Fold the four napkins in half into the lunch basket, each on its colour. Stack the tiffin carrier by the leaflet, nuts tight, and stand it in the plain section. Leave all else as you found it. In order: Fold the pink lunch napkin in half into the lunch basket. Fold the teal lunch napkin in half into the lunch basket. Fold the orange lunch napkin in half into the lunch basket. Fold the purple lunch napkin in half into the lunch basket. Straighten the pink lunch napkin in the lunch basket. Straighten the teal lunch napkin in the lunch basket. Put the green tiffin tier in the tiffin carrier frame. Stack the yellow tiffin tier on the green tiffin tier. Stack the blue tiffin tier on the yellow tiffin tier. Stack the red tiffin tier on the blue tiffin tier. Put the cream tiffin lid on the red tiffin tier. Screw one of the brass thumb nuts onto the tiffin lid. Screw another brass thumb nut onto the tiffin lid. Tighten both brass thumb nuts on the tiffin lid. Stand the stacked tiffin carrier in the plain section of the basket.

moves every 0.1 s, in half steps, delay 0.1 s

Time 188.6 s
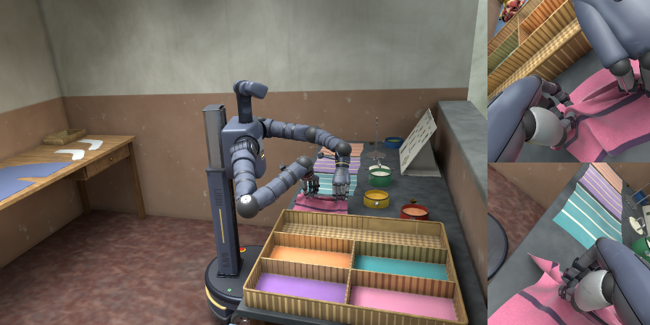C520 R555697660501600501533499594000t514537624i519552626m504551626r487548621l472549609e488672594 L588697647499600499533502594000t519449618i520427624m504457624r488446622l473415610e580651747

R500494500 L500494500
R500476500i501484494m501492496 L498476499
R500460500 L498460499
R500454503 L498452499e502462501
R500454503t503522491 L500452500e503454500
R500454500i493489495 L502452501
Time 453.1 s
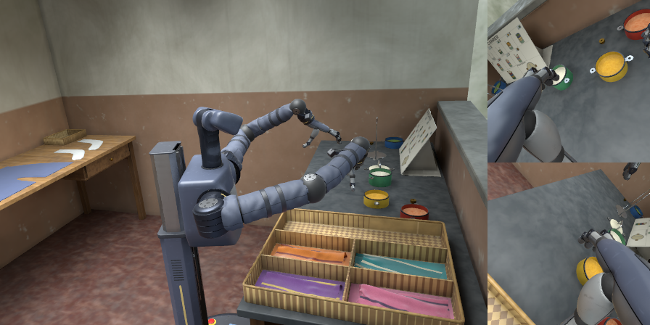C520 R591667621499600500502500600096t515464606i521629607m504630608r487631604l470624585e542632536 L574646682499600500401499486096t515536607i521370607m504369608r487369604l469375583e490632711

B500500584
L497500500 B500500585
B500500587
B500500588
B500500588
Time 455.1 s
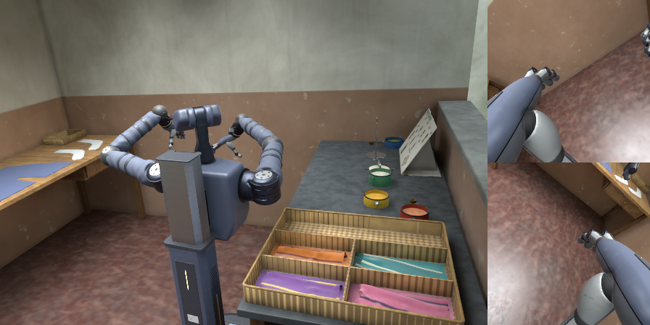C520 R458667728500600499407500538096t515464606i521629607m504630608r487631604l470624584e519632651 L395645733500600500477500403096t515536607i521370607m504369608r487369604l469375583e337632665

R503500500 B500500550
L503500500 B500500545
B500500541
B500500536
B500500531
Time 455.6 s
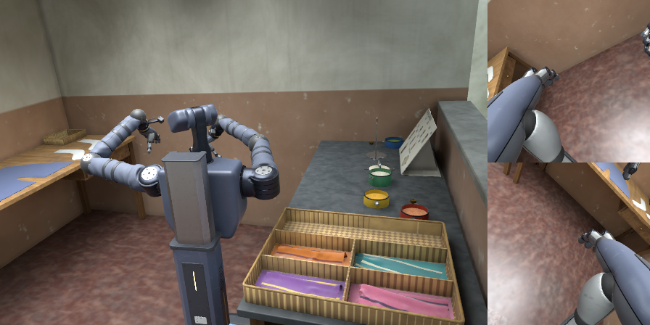C520 R432667727500600499402500521096t515464606i521629607m504630608r487631604l470624584e504632663 L369646722500600500494500400096t515536607i521370607m504369608r487369604l469375583e323632643

R503498500 B500500525
B500500520
L504498501 B500500515
R503500500 B500500510
L502500501
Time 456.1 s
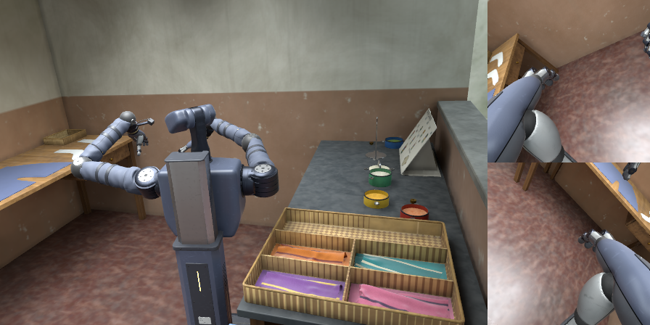C520 R420667725500600499401500513096t515464606i521629607m504630608r487631604l470624584e497632668 L358645715500600500502500400096t515536607i521370607m504369608r487369604l469375583e318632632

hold
hold
hold
hold
R529492492500516500500 L511498498500506500500
R555486484500530500500 L522494497500510500500
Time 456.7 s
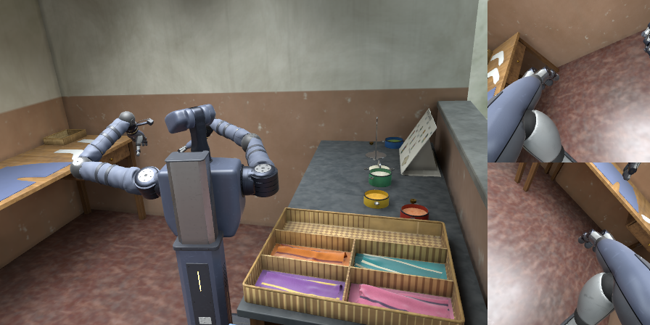C520 R420667725500600499401500513096t515464606i521629607m504630608r487631604l470624584e496632668 L358646715500600499503499400096t515536607i521370607m504369608r487369604l469375583e317632631

R570486477500536500500 L529492494500512500500
R566488475500538500500 L530492493500512500500
R562486474500538500500e588468479 L525496494500512500500
R561486476500536500500e579464475 L524498495500512500500
R561484479498536499500e568466473 L524496495500512500500
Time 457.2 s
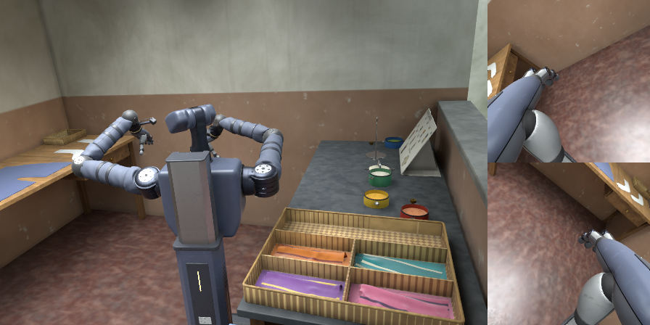C520 R436663720500600500410500544096t515464606i521629607m504630608r487631604l470624584e523627666 L364644714500600499492499400096t515536607i521370607m504369608r487369604l469375583e318631633

R562484481497536500500e560468473 L526494495500512500500
R563486480500536500500e558468469 L529496494500514500500
R564486478500538500500e555468467 L528496496500514500500
R562484477498538499500e549470465 L525496496500512500500
R562482477498536499500e545472464 L525496496500512500500
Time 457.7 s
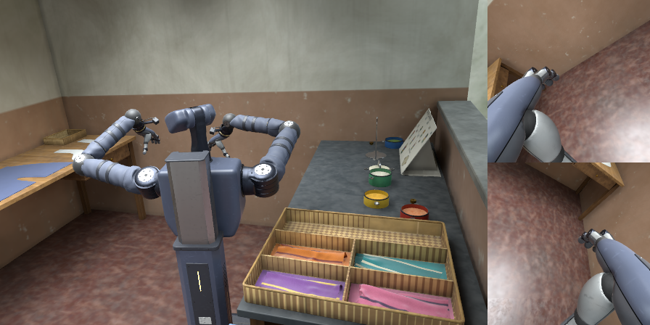C520 R453660714500600500430500572096t515464606i521629607m504630608r487631604l470624584e540618658 L371643713499600500480499402096t515536607i521370607m504369608r487369604l469375583e319629635

R564484478498536499500e543474463 L525494496500512500500
R564486478498536499500e542476461 L525494496501512498500
R564486478500536500500e539478462 L526494495501512498500
R564486478500536500500 L526496495498512499500
R564486478498536499500 L528496496498512499500
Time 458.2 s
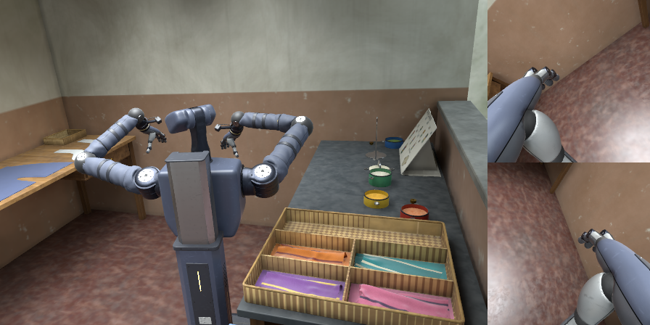C520 R470656708499600499459500591096t515464606i521629607m504630608r487631604l470624584e552611647 L378642712500600500469500405096t515536607i521370607m504369608r487369604l469375583e320628637

R564486478498538499500 L528496496500512500500
R566486479500538497500 L526494495500514500500
R565484477500536497500 L525494494500514500500
R562484477498536499500e523484462 L524494495500512500500
R562484477498536499500 L526496495500512500500
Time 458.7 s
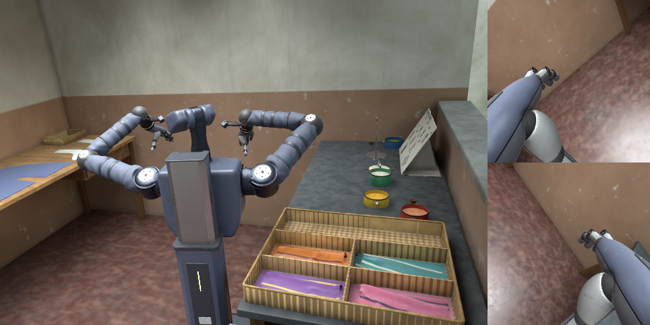C520 R488652702500600499492500600096t515464606i521629607m504630608r487631604l470624584e561608637 L386641711500600499458499409096t515536607i521370607m504369608r487369604l469375583e322627640

R564484478498536499500 L526496495500512500500
R565486477500536500500 L526496495500512500500
R564486478500536497500 L528494496500512500500
R564486478500536497500 L528494496500512500500
R563486480498536499500e516492469 L527496498500512500500e508488509
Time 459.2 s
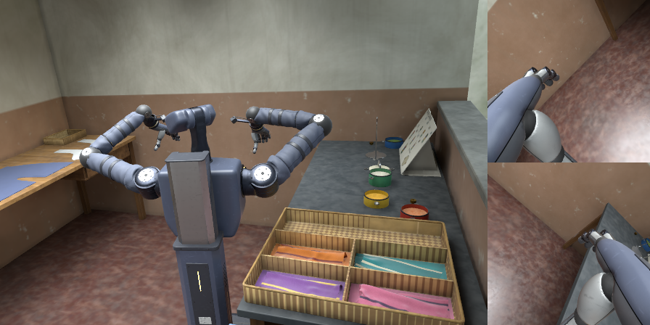C520 R505648696499600499526501596096t515464606i521629607m504630608r487631604l470624584e567606628 L393639709499600499448499415096t515536607i521370607m504369608r487369604l469375583e324625643

R566488479498536499500e516494469 L525496496501512498500
R564486478498538499500e514498471 L526496495501512498500
R560488477500534500500e514500475 L524496495500512500500
R535492486501520498500e509500484 L514496498
R512498494500508497500
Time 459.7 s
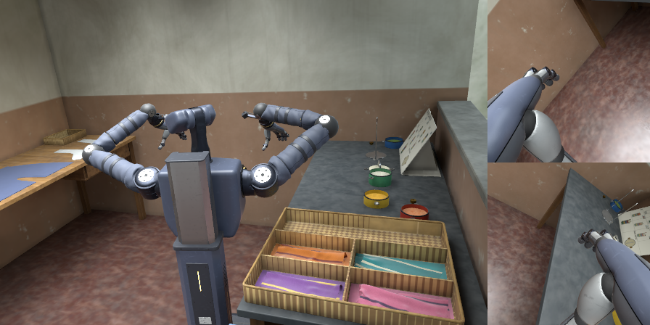C520 R522644690499600499557501582096t515464606i521629607m504630608r487631604l470624584e571606620 L400638708500600500438500421096t515536607i521370607m504369608r487369604l469375583e326623646

R500500500498502499500
hold
L500500500
B504500501
B510500501
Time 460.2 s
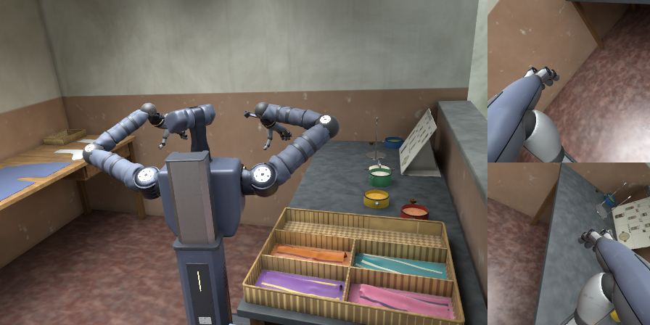C520 R524644690500600499560501580096t515464606i521629607m504630608r487631604l470624584e572605619 L400638708500600500438500422096t515536607i521370607m504369608r487369604l469375583e327622646

B517500500
L501504506498502499500 B524500500
B531500500
B537500500
B543500500
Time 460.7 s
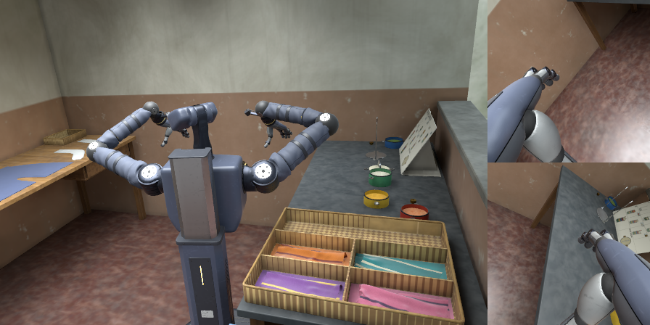C520 R525644700500600499560501580096t515464606i521629607m504630608r487631604l470624584e573605630 L402638718500600500438500422096t515536607i521370607m504369608r487369604l469375583e328623656

B549500501
B554500501
R500502503 B558500501
B562500501
B566500501
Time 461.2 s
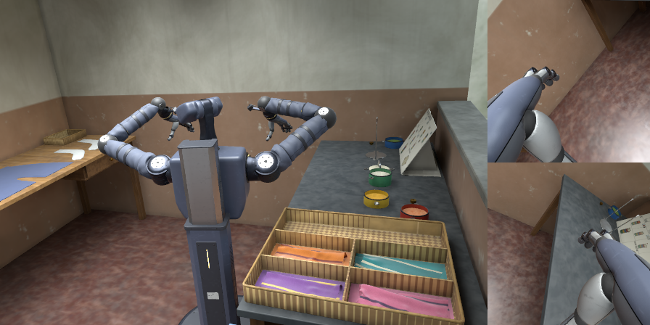C520 R529644727500600499560501580096t515464606i521629607m504630608r487631604l470624584e577605657 L405638745500600500438500422096t515536607i521370607m504369608r487369604l469375583e332623683

B569500501
B571500501
B573500501
B573500501
B573500501
